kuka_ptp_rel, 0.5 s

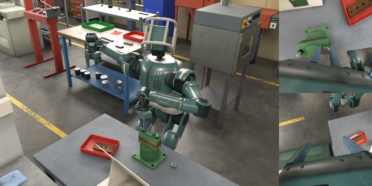R joints 149 71 -110 114 -56 115 -132, 308 -330 1165, 0 0 -100, 0 100 0, 110. L joints 97 48 -85 114 98 -98 -137, 409 186 997, 0 0 -100, -39 -92 -1, 28. Torso joints 361. Base. Camera 1288 913 1867, -66 -57 -50, -65 76 0

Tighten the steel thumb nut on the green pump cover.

R: PTP_REL {A1 -0.02, A2 -0.07, A3 0.00, A4 -0.02, A5 0.01, A6 -0.03, A7 0.02}
L: PTP_REL {A1 0.02, A2 0.09, A3 -0.04, A4 -0.11, A5 0.17, A6 0.02, A7 2.80}
L: GRIP(38.8)
